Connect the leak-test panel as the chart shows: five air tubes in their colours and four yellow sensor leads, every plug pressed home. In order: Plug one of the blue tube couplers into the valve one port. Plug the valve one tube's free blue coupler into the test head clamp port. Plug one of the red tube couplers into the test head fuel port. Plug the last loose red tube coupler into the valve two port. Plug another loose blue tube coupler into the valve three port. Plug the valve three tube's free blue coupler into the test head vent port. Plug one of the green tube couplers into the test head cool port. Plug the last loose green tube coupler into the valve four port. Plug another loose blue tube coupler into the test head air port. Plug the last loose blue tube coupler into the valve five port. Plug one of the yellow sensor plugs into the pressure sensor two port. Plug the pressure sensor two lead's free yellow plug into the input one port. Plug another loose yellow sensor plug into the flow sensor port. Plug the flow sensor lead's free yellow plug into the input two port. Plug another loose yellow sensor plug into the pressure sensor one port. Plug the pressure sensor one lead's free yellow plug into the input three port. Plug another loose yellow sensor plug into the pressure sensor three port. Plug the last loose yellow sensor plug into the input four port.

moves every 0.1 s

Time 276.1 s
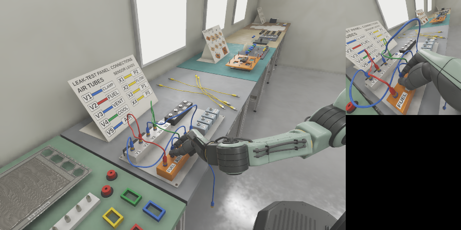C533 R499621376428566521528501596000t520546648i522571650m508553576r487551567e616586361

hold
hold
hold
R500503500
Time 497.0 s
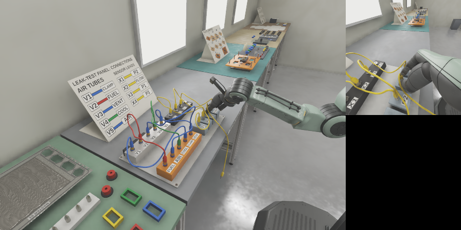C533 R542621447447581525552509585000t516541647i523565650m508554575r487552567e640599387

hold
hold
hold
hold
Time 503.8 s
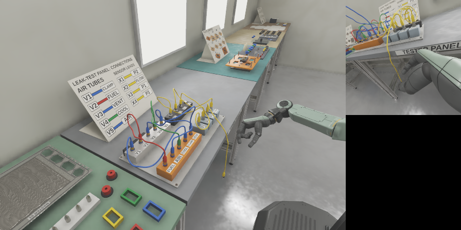C533 R585659425458560431416503554017t519531649i520581650m508553590r487548580e672603375

R490553500502508500500
R486551498503509499500
R483549497503511497500
R482547496503511496500
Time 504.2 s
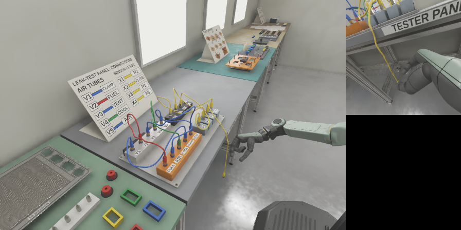C533 R579682424450562439424503565017t519531649i520581650m508553590r487548580e670603379

R483544496503510497500
R487534497502508498500
R491521499501506498500
R495511500
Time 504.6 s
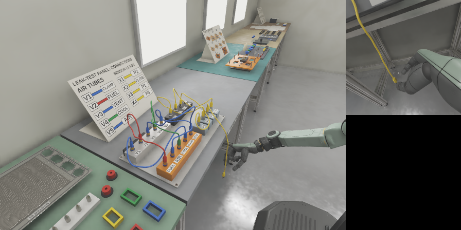C533 R573695424446564445431504572017t519531649i520581650m508553590r487548580e667603384

hold
R500500500501501500500
hold
hold
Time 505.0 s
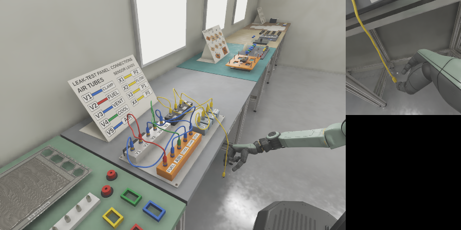C533 R573695424446565446432504573017t519531649i520581650m508553590r487548580e666603384

hold
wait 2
R497501500503496498500
R494503500507492496500
R492504501509490496500
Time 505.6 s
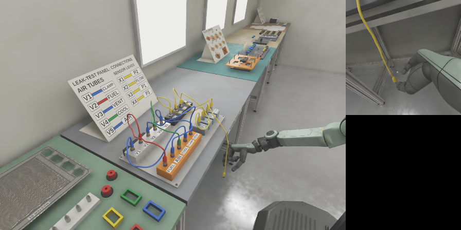C533 R572696424451569447428502569017t519531649i520581650m508553590r487548580e665603386

R492506500510490496500
R489508495509491497500
R488510488506493498500
R488510487503496499500
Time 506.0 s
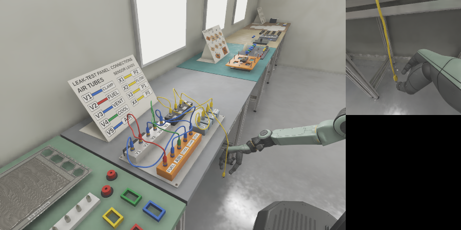C533 R568700421462578450419498559017t519531649i520581650m508553590r487548580e661602389

R491509487
R494507491
R497504495
hold
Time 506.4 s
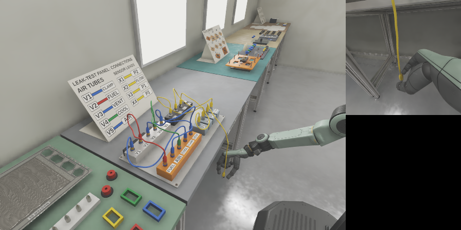C533 R565703417463578450418498558017t519531649i520581650m508553590r487548580e658602391

hold
Rt500503500i500499500
Rt500507500i500496500
hold
Rt500506500i500496500
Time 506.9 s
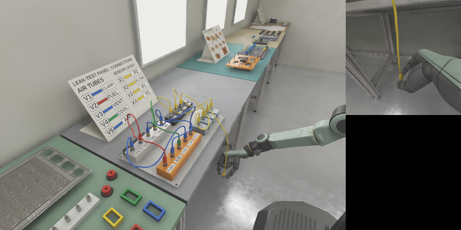C533 R565703417463578450418498558010t519536649i520578650m508553590r487548580e658602391

Rt500505500i501495500
Rt500505500
Rt500505500i501495500
Rt500505500i500496500
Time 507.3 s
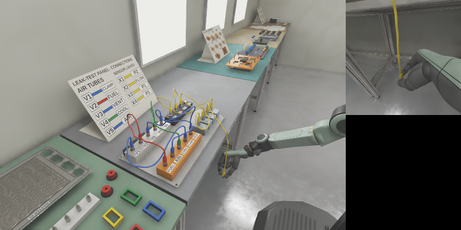C533 R565703417463578450418498558003t520541649i521574650m508553590r487548580e658602391

Rt500505500i500496500
Rt500506498i500495498
Rt502515494i503485494m500500497r500500497
Rt503525490i504476490m500499496r500500496
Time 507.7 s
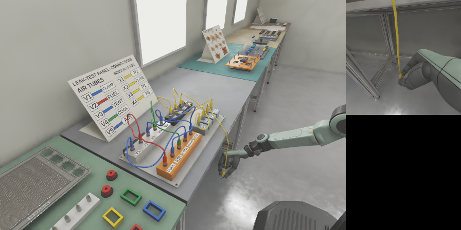C533 R565703417463578450418498558000t519544649i521571650m508553589r487548579e658602391

Rt504527488i505474489m500500496
Rm500500496r500500496
Rt503526489m500500496
Rt505523491i497474489m500500496r500500497
